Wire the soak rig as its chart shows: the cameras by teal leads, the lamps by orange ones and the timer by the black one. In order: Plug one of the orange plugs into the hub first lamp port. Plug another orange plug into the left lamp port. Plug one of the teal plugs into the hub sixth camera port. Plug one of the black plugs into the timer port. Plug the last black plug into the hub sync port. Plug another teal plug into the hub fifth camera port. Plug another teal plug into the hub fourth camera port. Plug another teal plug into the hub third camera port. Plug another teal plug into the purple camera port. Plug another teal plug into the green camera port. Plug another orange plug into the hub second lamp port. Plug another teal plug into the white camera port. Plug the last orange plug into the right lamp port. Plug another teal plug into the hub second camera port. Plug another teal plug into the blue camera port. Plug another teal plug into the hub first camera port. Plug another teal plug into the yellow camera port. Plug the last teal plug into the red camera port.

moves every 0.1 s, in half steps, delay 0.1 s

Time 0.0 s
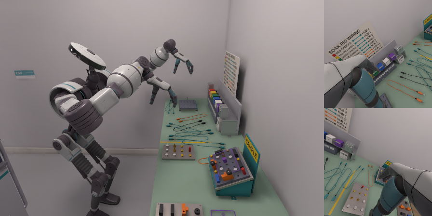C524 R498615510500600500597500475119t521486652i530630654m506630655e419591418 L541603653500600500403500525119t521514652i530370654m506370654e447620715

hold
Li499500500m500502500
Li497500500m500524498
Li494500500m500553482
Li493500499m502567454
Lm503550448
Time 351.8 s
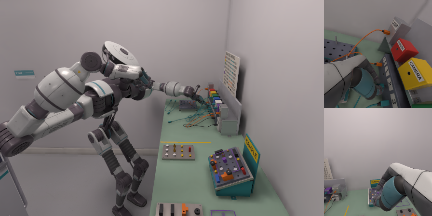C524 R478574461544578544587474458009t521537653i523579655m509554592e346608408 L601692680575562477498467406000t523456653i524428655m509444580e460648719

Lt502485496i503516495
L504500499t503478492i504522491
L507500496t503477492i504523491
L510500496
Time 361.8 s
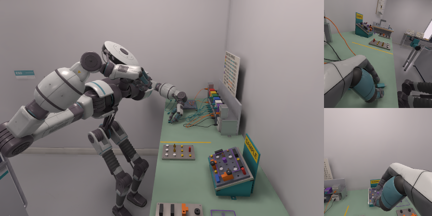C524 R478575461544578544587474458009t521537653i523579655m509554592e346608408 L513701618436573476461496592010t523463654i524420655m509446593e452641722

Lt499495500i500504500
Lt498495500i500504500
Lt498494499i500505500
Lt498494499i500505500
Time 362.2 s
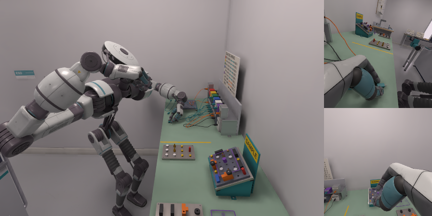C524 R478575461544578544587474458009t521537653i523579655m509554592e346608408 L513701618436573476461496592003t523459654i524424655m509446593e452641722

L500504500t498494499i500505500
Lt498497499i500503499
Lt499493497i501508497m500500497
Lt500487495i502512495m500501496
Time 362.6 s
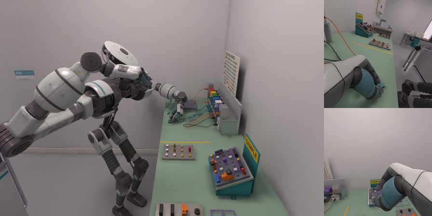C524 R478575461544578544587474458009t521537653i523579655m509554592e346608408 L513701618436573476461496592000t523457654i524427656m509446593e452641722

Lt500486495i502513495
Lm500500496
Lm500500496
Lm500500496
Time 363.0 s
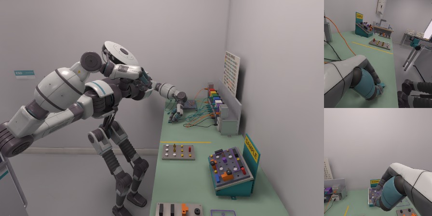C524 R478574461544578544587474458009t521537653i523579655m509554592e346608408 L513701618436573476461496592000t523456653i524428654m509446588e452640722

Li502512496m500500496
hold
Lm500500496
hold
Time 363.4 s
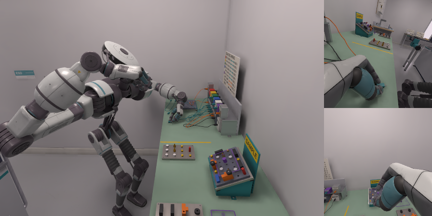C524 R478574461544578544587474458009t521537653i523579655m509554592e346608408 L513701618436573476461496592000t523456653i524428654m509446584e452640722

Lm500500496
hold
hold
L504490502m500498499
L511478504
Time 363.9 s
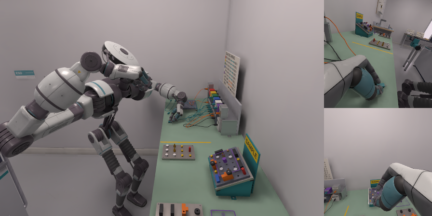C524 R478574461544578544587474458009t521537653i523579655m509554592e346608408 L513701618436573476461496592000t523456653i524428654m509446579e452640722

L519458507500498500500t500489497i501510497e501496502
L528440510500496500500t501493498i501506498e501496502
L542422514503490500500t501495499i501505499e503490503
L551412516506484500500t501493498i501507498e505488503
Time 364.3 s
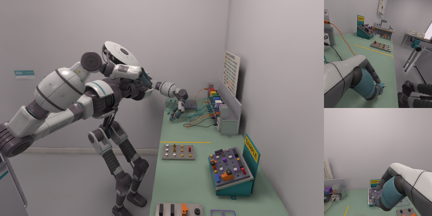C524 R478575461544578544587474458009t521537653i523579655m509554592e347608408 L516695619436573475460496592000t522456653i524428655m509444579e452640722

L560410519508474501500t501492498i501509498e503482503
L564414521508468501500t501490497i501510497e498482504
L564424521510464502500t501489497i502511496e498480504
L560436519510462502500t502487496i502512495e495480504
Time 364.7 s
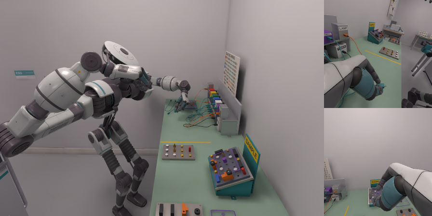C524 R478575461544578544587474458009t521537653i523579655m509554592e346608408 L528676623441574469445492583000t522456653i524428655m509444579e452636723

L556448518508460503500i502513496e493478504
L551456516508460503500e493476504
L547462514508460503500e490480504
L544466514508460503500
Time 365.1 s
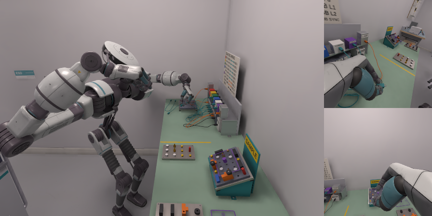C524 R478575461544578544587474458009t521537653i523579655m509554592e346608408 L540664626449576459425485565000t522456653i524428655m509444579e452632724

L542470514507460505500
L537474515505460506500
L536478514504460505500e484476503
L533480513504460505500e486478502
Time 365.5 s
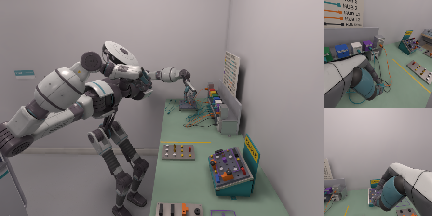C524 R478575461544578544587474458009t521537653i523579655m509554592e346608408 L549658629459576450411479541000t522456653i524428655m509444579e450626724

L530484513504460505500e487478501
L528484513504460505500
L526488512501460504500
L523488511501460504500
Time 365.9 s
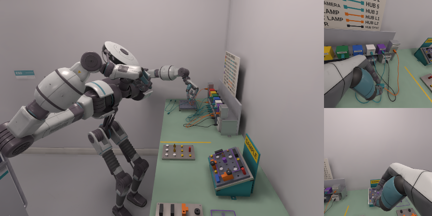C524 R478575461544578544587474458009t521537653i523579655m509554592e347608408 L556654632471576442404475514000t522456653i524428655m509444579e447621725

L521490511500460506500e483476502
L519492510498460504500e484478500
L518494511498460504500e484478500
L515496511500460503500e484478500
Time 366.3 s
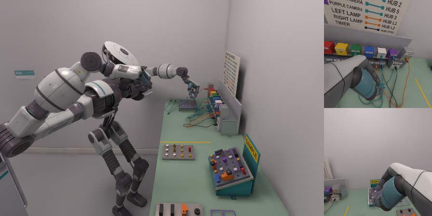C524 R478574461544578544587474458009t521537653i523579655m509554592e347608408 L562652634486575435405471487000t522456653i524428655m509444579e444616725

L514496509500460503500e492482499
L514496509497460503500
L514498509497460503500
L512500511496460501500e500490497
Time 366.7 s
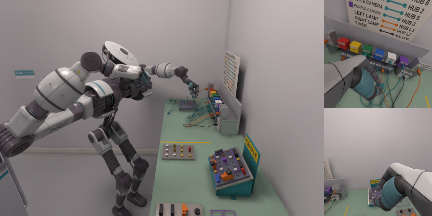C524 R478574461544578544587474458009t521537653i523579655m509554592e346608408 L565651636503574433413469462000t522456653i524428655m509444579e442611725

L512500508497460500500e503496500
L512502508497460500500t503487496e507500502
L512504505497460500500e515496502
L512506505496460501500e521500503
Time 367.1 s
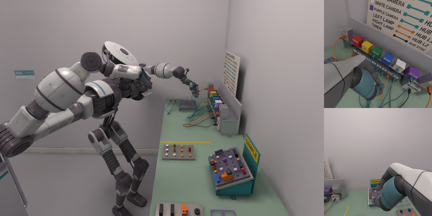C524 R478574461544578544587474458009t521537653i523579655m509554592e347608408 L569651638521572434427467440000t522456653i524428655m509444579e443610725

L512506505496460501500e533506501
L514508507497460500500
L518510505497462500500
L518510505497468500500
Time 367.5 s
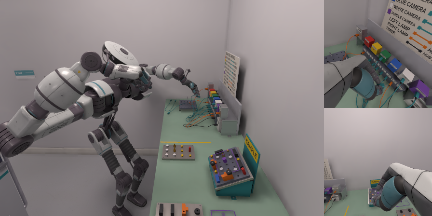C524 R478574461544578544587474458009t521537653i523579655m509554592e346608408 L572652640539570440447465423000t523456653i524428655m509444579e448611725

L521510503497470500500
L524514503497466500500t502489497i501510496e560504498
L531518499499462498500t502490498i501509497e581506495
L538522498499460498500t502489497i501510496e593506493
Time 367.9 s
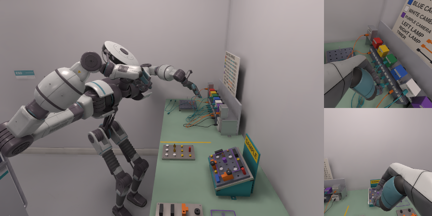C524 R478574461544578544587474458009t521537653i523579655m509554592e346608408 L577654641552568449466462414000t523456653i524428655m509444579e457611725

L543524497499466498500t503488496i502512496
L543526497499472498500t502487496i502513496
L537522497500482500500t502489497i502511497
L529514496500488500500t502488496i502512496
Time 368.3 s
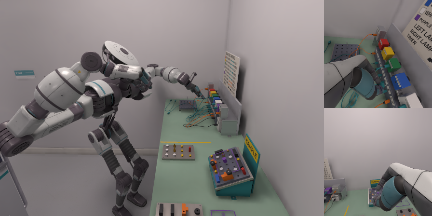C524 R479575461544578544587474458009t521537653i523579655m509554592e346608408 L585658642564567462486461409000t524456653i524428655m509444579e474611723

L514508498t501492498i501508497
L506502500t501495499i501505498
hold
L500500500
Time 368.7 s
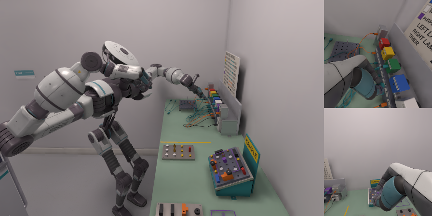C524 R479575461544578544587474458009t521537653i523579655m509554592e346608408 L589660641566567465491461408000t524456653i524427655m509444579e480611722

Lm500500501
L506502498500498500500
L514502495500496500500
L524504494500496500500
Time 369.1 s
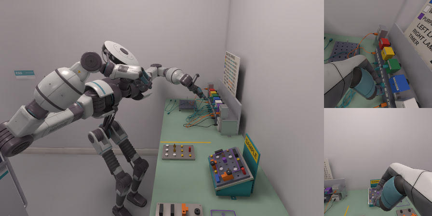C524 R478574461544578544587474458009t521537653i523579655m509554592e346608408 L589660641566567466491461408000t524456653i524427655m509444579e481611722

L529504493500496500500
L529504493
L523502496500496500500
L516500497
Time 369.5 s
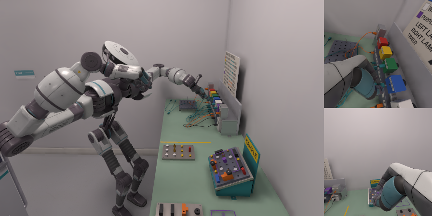C524 R478575461544578544587474458009t521537653i523579655m509554592e346608408 L595661640567567467494461408000t524456653i524427655m509444580e487611720

hold
hold
hold
L503502500
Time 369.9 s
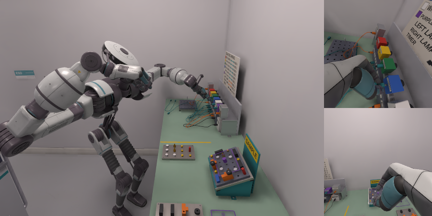C524 R478575461544578544587474458009t521537653i523579655m509554592e346608408 L597661640567567468495461408000t524456653i524427655m509444580e490611720

L506504500501502502500
L507506502
L506508500e501508502
Re502502499 L506508500
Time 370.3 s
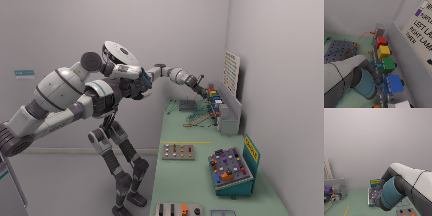C524 R478575461544578544587474458009t521537653i523579655m509554592e346608408 L598662640567567468494462408000t524456653i524427655m509444580e490611720

L507504499
L506504500
hold
L503502500t501493498i501507498
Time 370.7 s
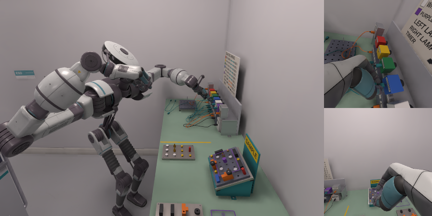C524 R478574461544578544587474458009t521537653i523579655m509554592e346608408 L599663640567567468494462408000t524456653i524427655m509444580e491613719

Lt501492497i501509497m500500499
Lt501490497i501510497
Lt501489497i501511497
Lt502488496i502513496
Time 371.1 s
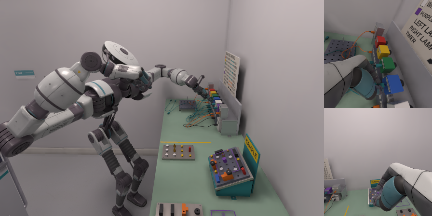C524 R478574461544578544587474458009t521537653i523579655m509554592e346608408 L599663640567567468494462408000t523456653i524427654m509444579e491613719

L504500499t502481493i503519493
L507500499t503480493i504521492
L510502496t503480493
L512502495
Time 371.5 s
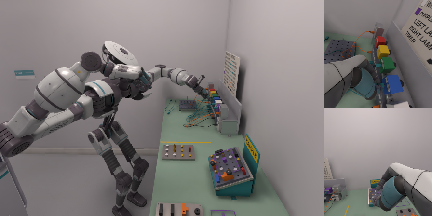C524 R478574461544578544587474458009t521537653i523579655m509554592e346608408 L599663640567567468494462408000t523455653i524427655m509444579e491613719

L510502494i503522492
L510500494
L510502494
L512506495i504521492
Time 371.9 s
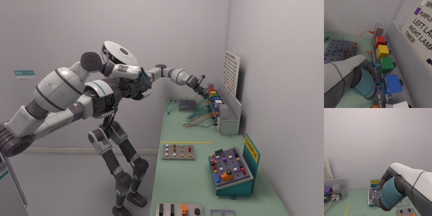C524 R478574461544578544587474458009t521537653i523579655m509554592e346608408 L600663640567567468495462408000t523454653i524427655m509444579e492613719

hold
L511504498
L513500499
L513500497
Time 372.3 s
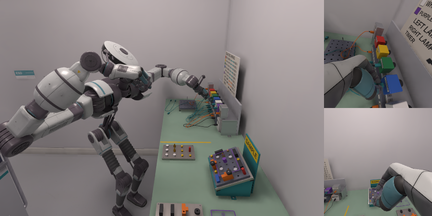C524 R478574461544578544587474458009t521537653i523579655m509554592e346608408 L600663640567567468495462408000t522454653i525427655m509444579e493612719

L513500494
L513504491
hold
hold
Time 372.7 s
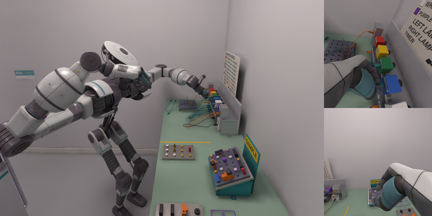C524 R478574461544578544587474458009t521537653i523579655m509554592e346608408 L601663640567567468495462408000t522454652i525427655m509444579e493612719

hold
hold
Lt505481493
Lt504486495i502517494
L505502496t501495499i500506499
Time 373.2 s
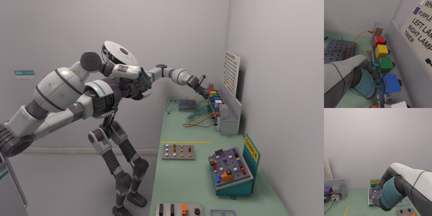C524 R478574461544578544587474458009t521537653i523579655m509554592e346608408 L601663639567567468495462408000t522454653i525427655m509444579e494612718

L502500499t499500500i500499500
Lt500501500
hold
Lt500501500i500500499
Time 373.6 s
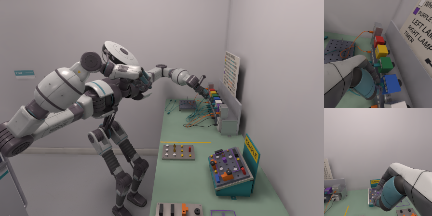C524 R478574461544578544587474458009t521537653i523579655m509554592e346608408 L601663639567567468495462408001t522456653i524425655m509444579e493612718

Lt500503500i500498500
L500500500t500505500i500496500
Lt500504500i500496500
Lt500503500i499498500m500501503
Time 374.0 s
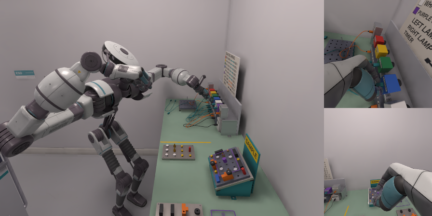C524 R478575461544578544587474458009t521537653i523579655m509554592e346608408 L601663639567567468494462408004t522458653i525423655m509444579e493612718

Lt500502500m500502508
Lm500502509
L494496502t499504501i499498500m500502506
L484488506m500501504
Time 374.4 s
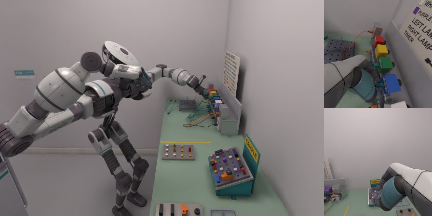C524 R478575461544578544587474458009t521537653i523579655m509554592e346608408 L601663639567567468494462408008t522462653i524421655m509446587e493612719

L468478512t500503500m500500503
L454468517m500500503
L449470521498508501500m500500503
L455480524498520501500m500499502
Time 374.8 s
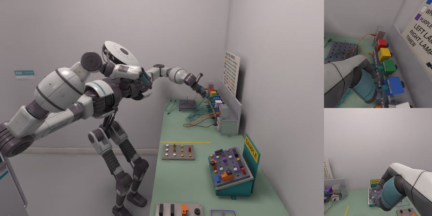C524 R479575461544578544587474458009t521537653i523579655m509554592e346608408 L594658642567567468494462408011t521465653i523419655m509447590e487612720

L460490527498532504500m500499502
L461492529498538504500
L460492530498540504500e384504514
L458492531498542504500e385504508
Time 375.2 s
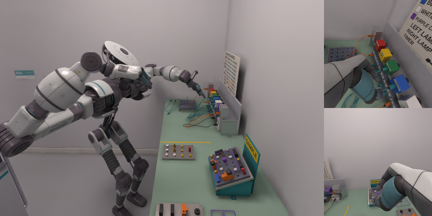C524 R478575461544578544587474458009t521537653i523579655m509554592e346608408 L587656646558568456478461411012t521465653i523419655m509446592e468611724

L460492533498542504500e395500502
L462492533498542504500e404496500
L465492533498540504500e419496496
L465494533500540506500e434494494
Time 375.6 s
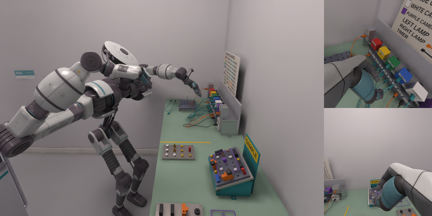C524 R478574461544578544587474458009t521537653i523579655m509554592e347608408 L577654652539570440453459422012t521465653i523419655m509446593e447611725

L467494532500542506500e447498494
L468494531500542506500e458504494
L470494532501542504500e466506495
L470494532501540504500e478510496
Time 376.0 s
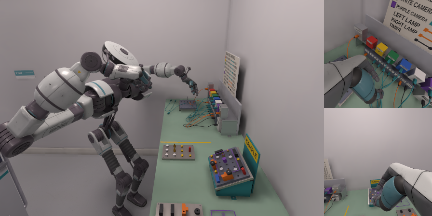C524 R478574461544578544587474458009t521537653i523579655m509554592e347608408 L569653658517571432434457438012t521465653i523419655m509446593e435611724

L470494532501540504500e482514497
L471496531502540506500e492514499
L471498531502542506500e500514500
L474496528502542506500e507514502
